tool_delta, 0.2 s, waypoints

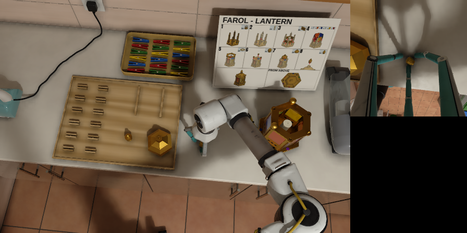R 94 1128 328, -1 100 1, 89 1 -45, 37, tips 0 -25 199, 22 13 199, -21 12 199. Base. Camera 2041, 0 93 36, 100 0 0

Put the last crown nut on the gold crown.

R500493501499499510501t500500500i500500500m500500500 B500500500
